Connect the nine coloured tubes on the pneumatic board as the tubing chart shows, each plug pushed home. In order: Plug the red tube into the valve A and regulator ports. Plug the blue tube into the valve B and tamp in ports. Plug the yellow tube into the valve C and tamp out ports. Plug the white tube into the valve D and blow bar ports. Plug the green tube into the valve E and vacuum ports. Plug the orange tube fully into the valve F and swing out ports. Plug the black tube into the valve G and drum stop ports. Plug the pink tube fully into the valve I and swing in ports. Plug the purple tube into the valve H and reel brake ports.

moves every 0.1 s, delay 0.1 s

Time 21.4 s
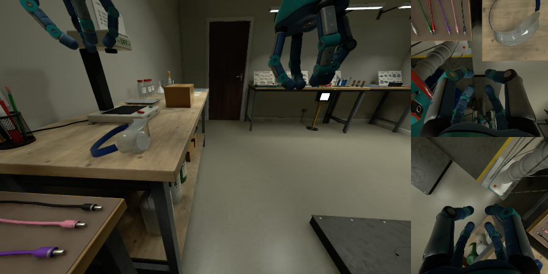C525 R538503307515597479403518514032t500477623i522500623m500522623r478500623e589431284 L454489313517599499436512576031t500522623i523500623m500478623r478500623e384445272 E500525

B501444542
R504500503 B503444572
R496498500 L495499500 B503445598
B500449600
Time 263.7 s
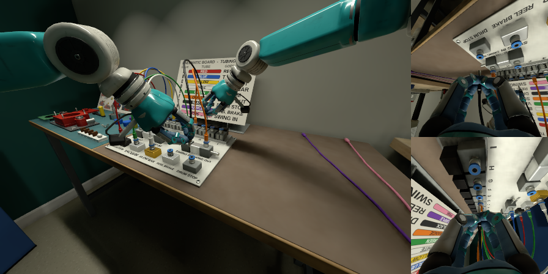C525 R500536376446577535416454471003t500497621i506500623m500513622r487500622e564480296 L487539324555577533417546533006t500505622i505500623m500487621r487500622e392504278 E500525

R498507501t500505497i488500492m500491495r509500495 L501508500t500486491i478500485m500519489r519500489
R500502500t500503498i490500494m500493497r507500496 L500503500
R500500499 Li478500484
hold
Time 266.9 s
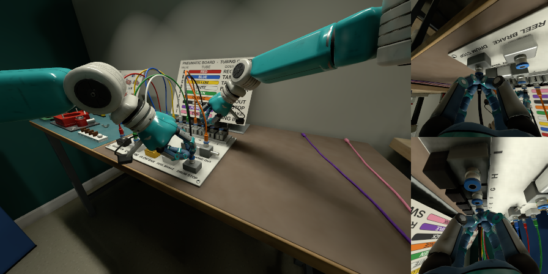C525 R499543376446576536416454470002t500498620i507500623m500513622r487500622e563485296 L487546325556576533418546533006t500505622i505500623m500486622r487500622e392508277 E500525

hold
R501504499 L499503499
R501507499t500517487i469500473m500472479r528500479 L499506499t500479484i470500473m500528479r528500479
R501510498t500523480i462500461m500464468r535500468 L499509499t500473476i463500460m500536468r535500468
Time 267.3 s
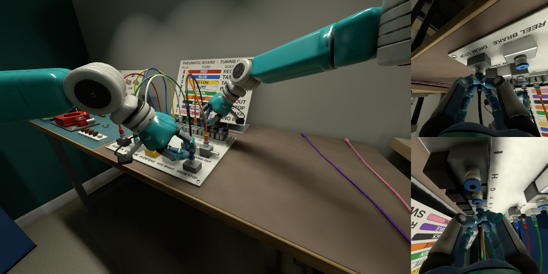C525 R499543377446576536416454470002t500498620i507500623m500514621r487500622e562486296 L487547325556576533418546533006t500505622i505500623m500487622r487500622e391508277 E500525

R502513498t500523479i462500460m500464467r536500467 L499512499i463500460m500536467r536500467
R502515498t500521480 L498514499t500473476
R502517498 L498516499r536500466
R502516498 L497515498
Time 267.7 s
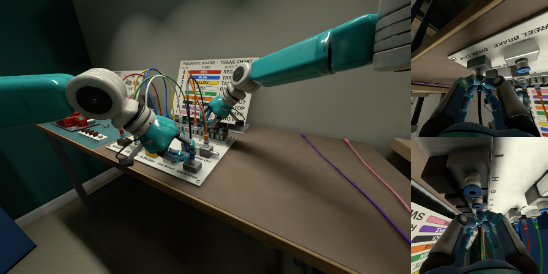C525 R499545377445575537417454470000t500501619i506500622m500514621r487500621e562487296 L487548325557575534418546534005t500505622i503500622m500487622r487500622e391509276 E500525

Rt500520481 L498515499
R501516498 L499515500
hold
L498516499
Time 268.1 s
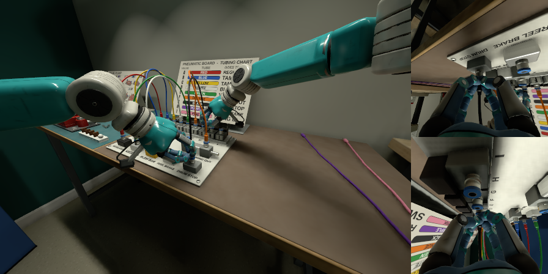C525 R499545377445575537417454470000t500501618i506500622m500514621r487500621e562488297 L487549325557575535418546534005t500505622i503500622m500487622r487500622e391510277 E500525

hold
R501515498 L498514499
R501509499e497499499 L499509500
R501503499e498495501 L499503500
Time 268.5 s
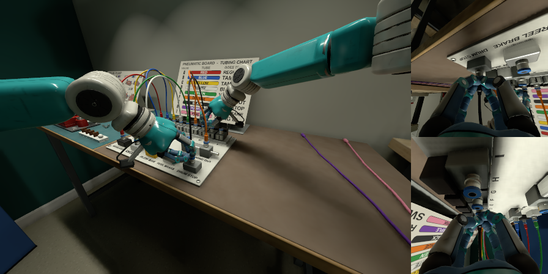C525 R499545377445575537417454470000t500501618i506500622m500514621r487500621e562487297 L487549325557575535418546534005t500505622i503500622m500487622r487500622e391509277 E500525

R501502499e499497500 L499502500
Re498500500 L499502500
hold
L499502500
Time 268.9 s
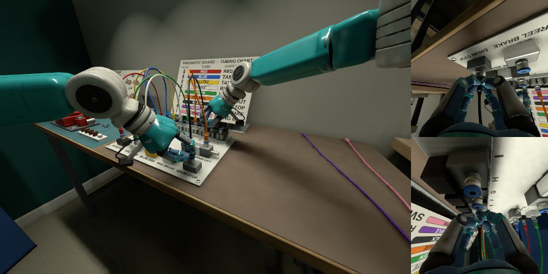C525 R499545377446576536416454470000t500501618i506500622m500514621r487500621e562485296 L487548325556576533418546534005t500505622i503500622m500487622r487500622e392508276 E500525

hold
R501501499t500516485i466500467m500467472r532500472 L500501500t500477480i468500468m500533472r533500472
R500499499t500501496i484500486m500482488r517500488 L500500500t500493492i487500487m500518488r517500488
R501497499t500483504i508500499m500502500r497500500 L500499500t500511500i511500499m500498499r497500499
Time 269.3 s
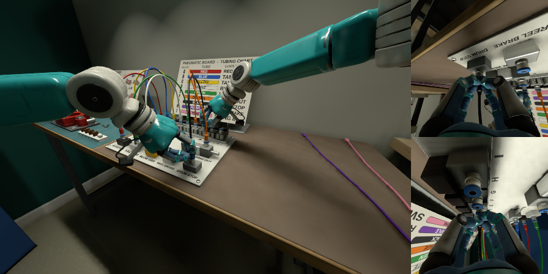C525 R499545376446576536416454470000t500500618i507500622m500513621r487500621e562485296 L487548324556576533417546533005t500505622i503500622m500487622r487500622e392508277 E500525

R501496499t500479505i516500501m500509502r490500502 L499498500t500517502i520500502m500491502r490500502
R501496499t500480505m500511502r489500502 L498497499m500489502r489500502
R501495499m500511502r489500502 L499496499i513500503m500490503r489500503
Rm500505501r496500501 Lt500503500m500494501r496500501
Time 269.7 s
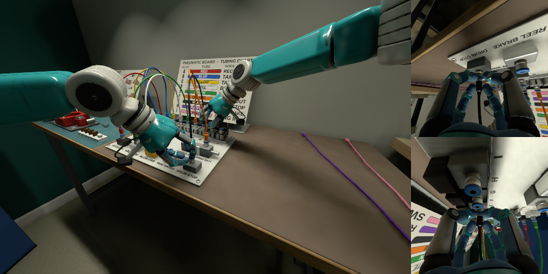C525 R500544376446577535416455471028t500480623i519500623m500521623r479500623e563484296 L487548324555577533417545533029t500521623i519500623m500479623r479500623e391508276 E500525

Rm500501500 Lm500499500
Rm500498500r501500500 Lm500501500r501500500
Rr501500500 Lm500502500
hold
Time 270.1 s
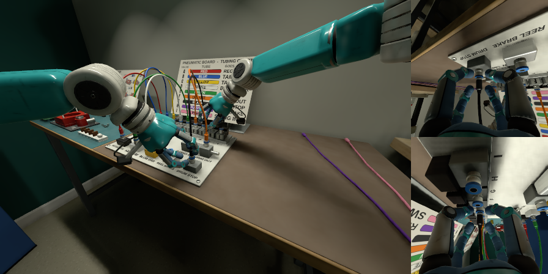C525 R500544376446577535416455471033t500477623i522500623m500524623r476500623e563484296 L487547324555577533417545533033t500522623i522500623m500476624r476500624e391508276 E500525

R502496498 L498496498
R504493496 L496493496
R510487493500501500500 L492486494500501501500
R515481489498501499500 L488478492500503502500
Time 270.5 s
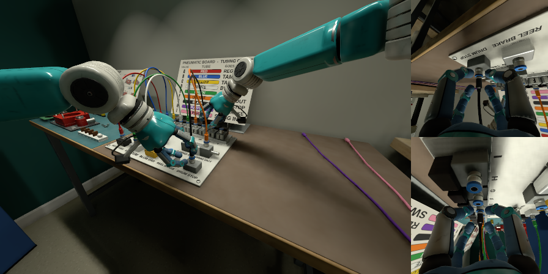C525 R501542375446577535416455471032t500477623i523500623m500523623r477500623e569481297 L485546323555577533417545533032t500523623i523500623m500477624r477500624e389506276 E500525

R520473486496502496500 L486468491500506504500
R523467482494503493500e523459498 L486461491499509507500e493485502
R523466477491504492500e519455496 L487458491499512508500e493463508
R522469473490505490500 L487460491499515509500
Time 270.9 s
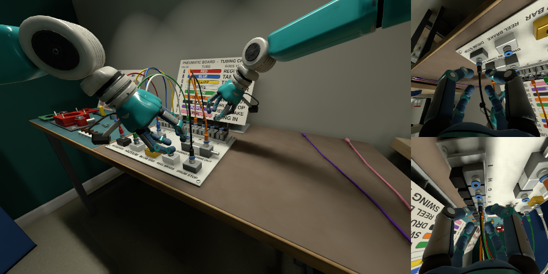C525 R511530369454583532412459477032t500477623i523500623m500523623r477500623e579464296 L480532320552581526418540541032t500523623i523500623m500477624r477500624e385495278 E500525

R518475467489506489500 L485464493499515510500
R513481460488506488500 L485471492498515510500
R510485456488506488500 L485474492499515510500
R509486456488506488500e499470491 L485476492499515510500
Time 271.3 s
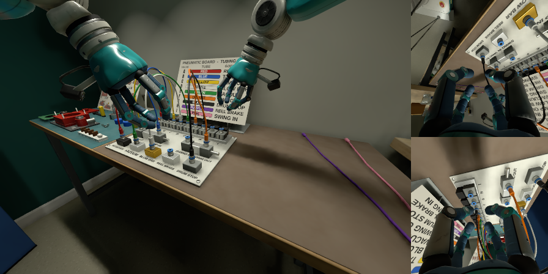C525 R518521353471593521404472491032t500477623i523500623m500523623r477500623e583449292 L473518316544589514424529559032t500523623i523500623m500477624r477500624e384481280 E500525

R509487456488506488500e496472491 L485476492499515511500
R509487455488506488500e496475491 L485476492499515510500
R509488454488506488500e497479491 L485476492499515510500
R509488455488506488500e496481492 L485476492499515510500
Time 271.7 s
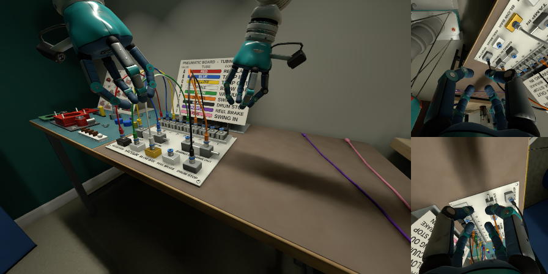C525 R523516334489599506401489504032t500477623i523500623m500523623r477500623e582437288 L466508313533594504436519574032t500523623i523500623m500477624r477500624e385472281 E500525

R510488456488506488500e495483492 L485477492499514510500
R510488460489506489500e496486493 L486479492499513510500
R508491467490505491500e497490495 L489483493499511508500
R505492476493503493500 L493486495499508505500
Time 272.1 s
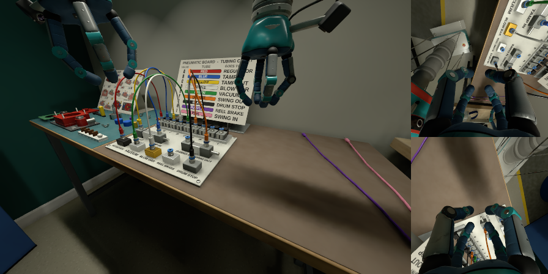C525 R528512316506599490401507513032t500477623i523500623m500523623r477500623e581431285 L459499310518598497451512586032t500523623i523500623m500477624r477500624e386465281 E500525

R502495485496502496500 L496492497499504503500
hold
L500498499
hold
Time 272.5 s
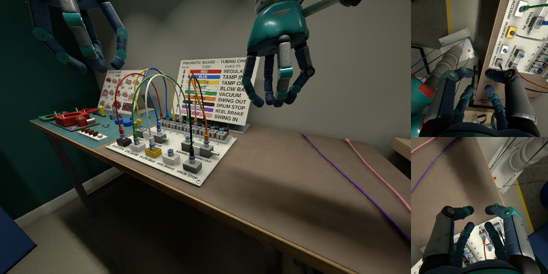C525 R529511311511598485402513515032t500477623i523500623m500523623r477500623e580430284 L458497309515599495455511589032t500523623i523500623m500477624r477500624e387464282 E500525

hold
R500498499 B500500498
B502500491
B503500480
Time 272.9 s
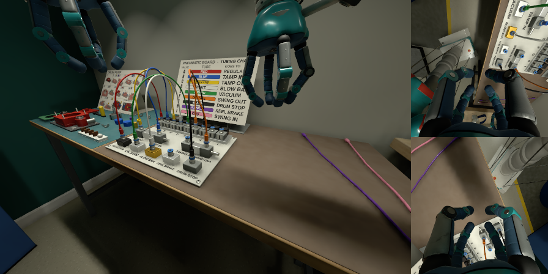C525 R529511311511598485402513515032t500477623i523500623m500523623r477500623e581430284 L458497309515599495455511588032t500523623i523500623m500477624r477500624e387464283 E500525

L501499500500501500500 B505499469
R501499498 B506498461
B507497455
R501499500 B509495448
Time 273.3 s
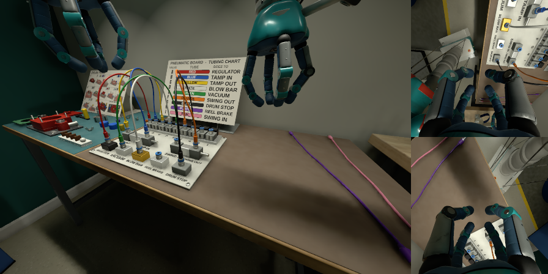C525 R529511311511598485402513515032t500477623i523500623m500523623r477500623e582430283 L458497309514599495456511589032t500523623i523500623m500477624r477500624e388464285 E500525

B511493442
B512491440
L501498500 B512489441
B512486442
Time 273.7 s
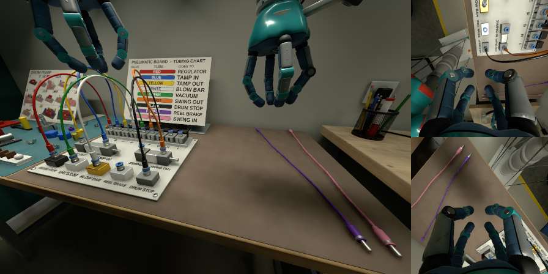C525 R529511311511598485402513515032t500477623i523500623m500523623r477500623e583430283 L458497309515599495456511589032t500523623i523500623m500477624r477500624e389464286 E500525

B512483443
R501499500 B512481442
L500499499 B512478442
L501499499 B511476443
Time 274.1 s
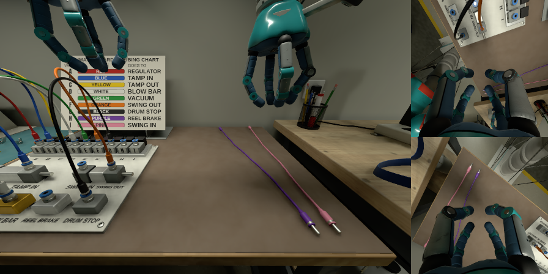C525 R529511311511598485402513515032t500477623i523500623m500523623r477500623e583430283 L458497309515599495455511589032t500523623i523500623m500477624r477500624e389464286 E500525

B511473446
B511470449
B512467453
B513465458
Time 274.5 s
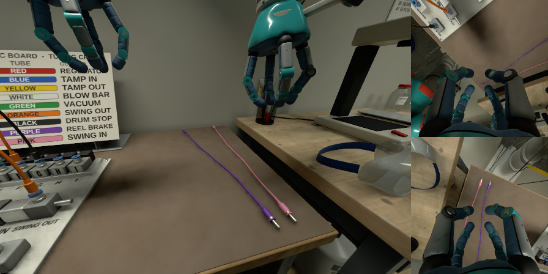C525 R529511311511598485402513515032t500477623i523500623m500523623r477500623e582430283 L458497309515599495455511589032t500523623i523500623m500477624r477500624e389464286 E500525

B513463464
B513461471
B512459479
B511457487
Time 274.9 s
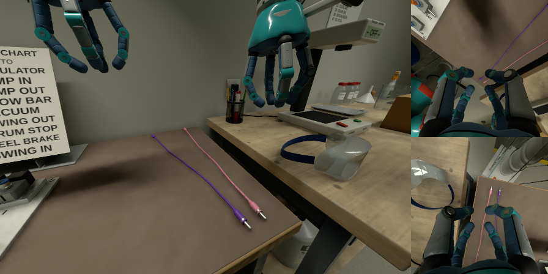C525 R529511311511598485402513515032t500477623i523500623m500523623r477500623e582430284 L458497309514599495455511589032t500523623i523500623m500477624r477500624e388464284 E500525

B509456496
B507455506
R499497498
L499498497
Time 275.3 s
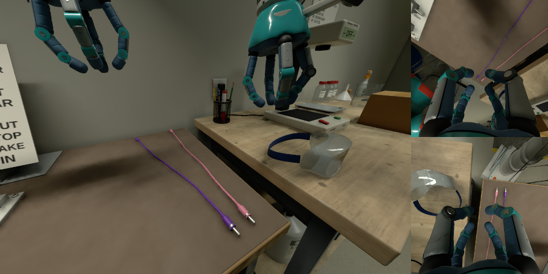C525 R529511311511598485402513515032t500477623i523500623m500523623r477500623e580430285 L458497309514599495455511589032t500523623i523500623m500477624r477500624e387464281 E500525

hold
hold
hold
hold
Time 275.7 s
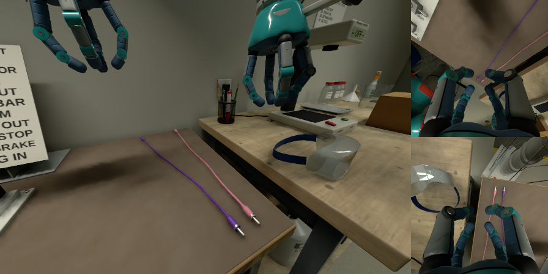C525 R529511311511598485402513515032t500477623i523500623m500523623r477500623e581430284 L458497308515599495455511589032t500523623i523500623m500477624r477500624e387464282 E500525

hold
hold
hold
hold
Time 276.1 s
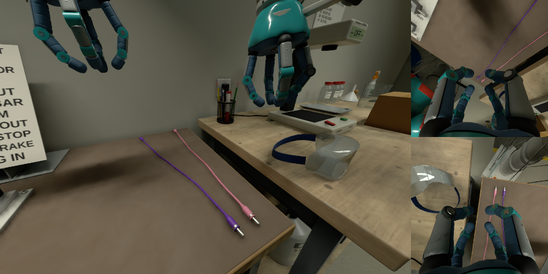C525 R529511311511598485402513515032t500477623i523500623m500523623r477500623e581430284 L458497308514599495455511589032t500523623i523500623m500477624r477500624e387464282 E500525

R498503497498500498500 L500501503501502501500 B500500500
R497509495495501497500 L501505508502505503500
R496517491491502495500 L503508511504509505500
R491524488488501493500 L500510515505510507500
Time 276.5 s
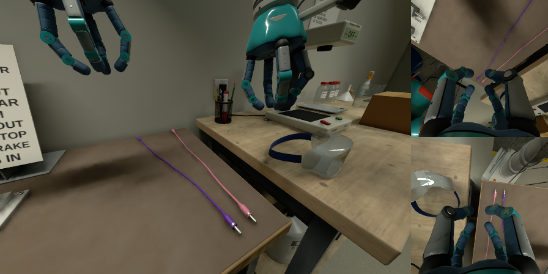C525 R529514309513597479403517516032t500477623i523500623m500523623r477500623e577433287 L458499311511599496460508591032t500523623i523500623m500477624r477500624e389465283 E500525

R488529487487501491500 L499513518506512508500
R489529485486502490500e470529513 L501514520506513509500
R492530483485503491500e470532512 L504514521507514509500
R493531484485503491500 L505514521507514509500
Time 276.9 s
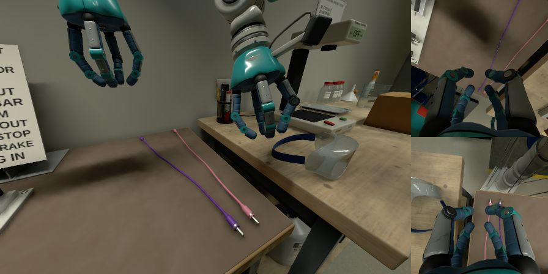C525 R525526303526588460407533513032t500477623i523500623m500523623r477500623e564446293 L458505319499600503477496597032t500523623i523500623m500477624r477500624e396466287 E500525

R493531485486503491500 L505514521506514509500
R492531485486503491500 L504514521506514508500
R492530486487502492500 L502512517506513507500
R493529488489501493500 L501510514505510506500
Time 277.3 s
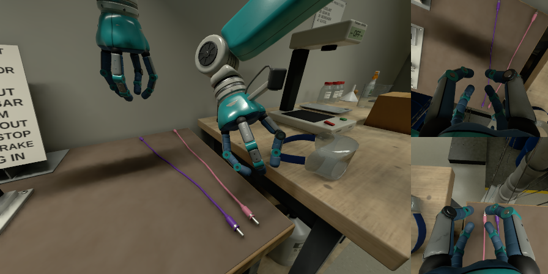C525 R521540296534573440413548508032t500477623i523500623m500523623r477500623e554465295 L460512329488598514500486599032t500523623i523500623m500477624r477500624e402467290 E500525

R495523492493501495500e482529497 L501506509504507504500
R498516496497501497500 L501503504502504503500
R499508498 L500500501
R500502498500500500500 L500499499501500500500
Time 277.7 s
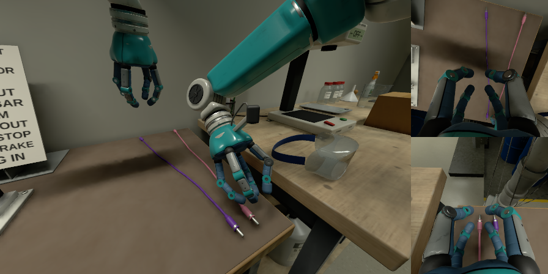C525 R520549293538564434416554504032t500477623i523500623m500523623r477500623e549474294 L460515333483597519510482598032t500523623i523500623m500477624r477500624e404468291 E500525

hold
hold
R500502500504500502500
R501505500507500504500
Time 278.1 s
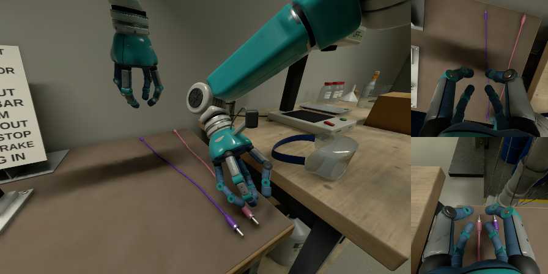C525 R520550293538565434416554505032t500477623i523500623m500523623r477500623e549474295 L460515333484597520509482598032t500523623i523500623m500477624r477500624e404468291 E500525

R501508500509500506500
R500510500510501506500e517495503
R500511500507501504500e513502502
R500512499504500502500e506508501
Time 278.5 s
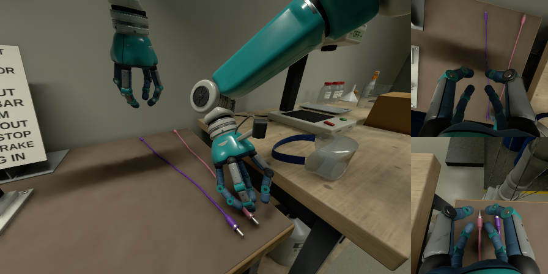C525 R520554294532576443412546512032t500477623i523500623m500523623r477500623e555471296 L460514333484597520509482598032t500523623i523500623m500477624r477500624e404468291 E500525

R500510499e500508500
R500508499
hold
hold
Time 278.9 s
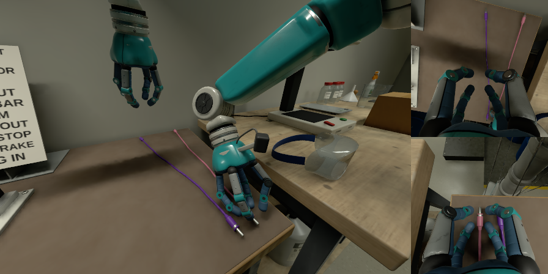C525 R520558294531577445412545513031t500477623i523500623m500521623r479500623e555474296 L460515333484597520509482598032t500523623i523500623m500477624r477500624e404468291 E500525

R500502499
Rm500502501 L500498500
Rt500504500i496500500m500498501r502500501
Rt500505500i495500500m500496501r503500501
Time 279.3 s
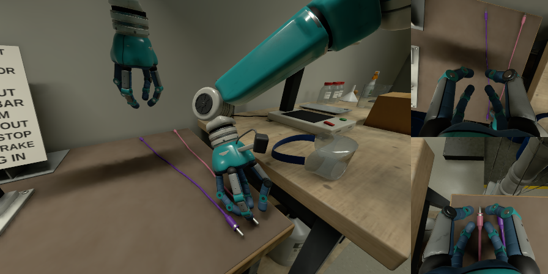C525 R520558294531577445411545513030t500477623i523500623m500520623r479500622e555474296 L460515333484597520509482598032t500523623i523500623m500477624r477500624e404468291 E500525

Rt500505500i495500500r503500501
Rt500505500i495500500m500495500r504500500
Rt500505500i495500500m500495500r504500500
Rt500505500i495500500m500501500r500500501
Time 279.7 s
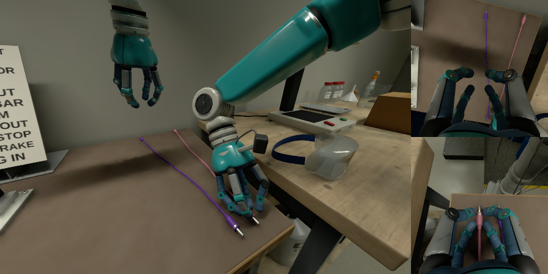C525 R520559294531578445411545513019t500484623i517500623m500516623r483500623e555474296 L460515333484597520509482598032t500523623i523500623m500477624r477500624e404468291 E500525

Rt500505500i495500500m500501500r499500500
Rt500505500i494500500
Rt500505500i494500500
Rt500505500i494500499
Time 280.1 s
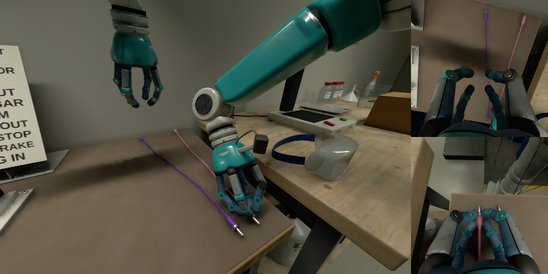C525 R520559294531577445411545513013t500490623i511500624m500516623r484500623e555474296 L460515333484597520509482598032t500523623i523500623m500477624r477500624e404468291 E500525

Rt500505500i494500499
R501500498t500505500i494500500
Rt500503498i495500497m500496498r503500499
Rt500508494i487500492m500487494r512500495
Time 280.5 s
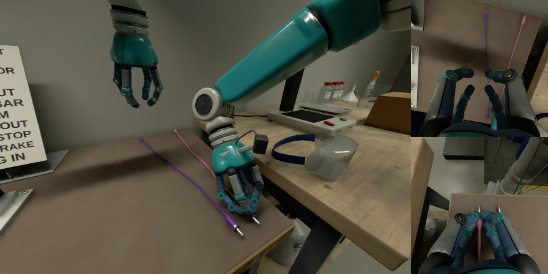C525 R520559294531577445411545513009t500493624i508500625m500516623r484500623e555474296 L460515333484597520509482598032t500523623i523500623m500477624r477500624e404468291 E500525

Rt500514490i480500485m500480489r519500490
Rt500515490i478500484m500479488r521500488
hold
hold
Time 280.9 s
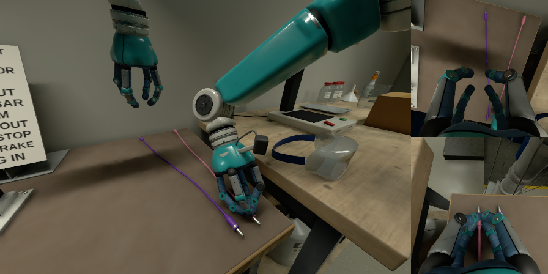C525 R520559294531577445411545513004t500495622i506500623m500513622r486500622e555475296 L460515333484597520509482598032t500523623i523500623m500477624r477500624e404468291 E500525

hold
hold
hold
hold
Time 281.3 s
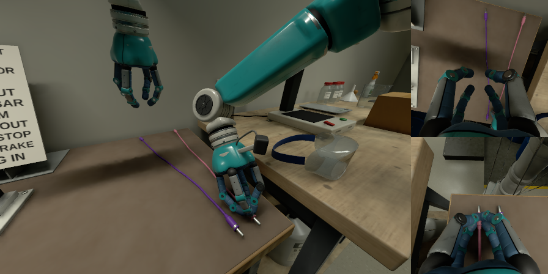C525 R520559294531577445411545513004t500495622i506500623m500513622r486500622e555475296 L460515333484597520509482598032t500523623i523500623m500477624r477500624e404468291 E500525

hold
R500497499
R501493498 L501499500
R502490496500500502500t500511493i482500488m500484491r516500491 L503503503502501501500
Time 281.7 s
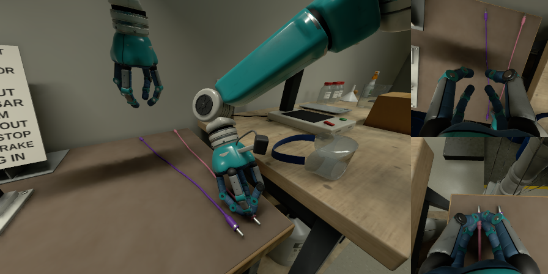C525 R520558294531577445412545513004t500495622i506500622m500513622r486500622e555474296 L460515333484597520509482598032t500523623i523500623m500477624r477500624e404468291 E500525

R504488493501499504500t500509495i486500491m500488494r513500493 L506508508504502503500
R508489488502498507500 L510515515507503506500
R511491483502497510500m500487493 L514521522511504507500
R512493481502497511500e530482500 L517525526513504508500
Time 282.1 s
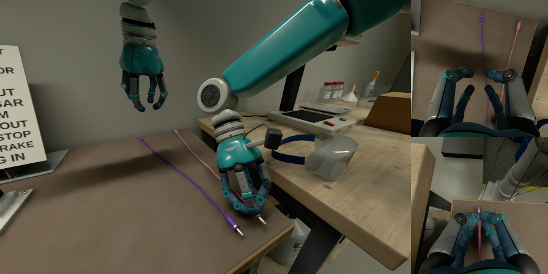C525 R522554290526580447408537511005t500495622i506500623m500513622r486500622e564467297 L463520339478594528514475596032t500523623i523500623m500477624r477500624e411471293 E500525

R512493479503497512500t500509494e531481498 L517526528513504509500
R513493478503497513500e532484497 L517527529513505509500
R513494479503496513500 L518528529514505509500
R513494479503496513500 L518528529514505509500
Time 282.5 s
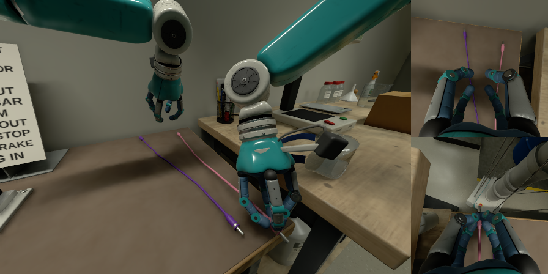C525 R528552282513586451402519508005t500495622i506500623m500513622r486500622e578460296 L470532352469583546525460588032t500523623i523500623m500477624r477500624e425477295 E500525

R512495479502497512500 L516529528514505508500
R511495481502497511500 L514527527512505507500
R509495483502497509500 L511526525510504506500
R506496489501498506500 L506519519507502504500
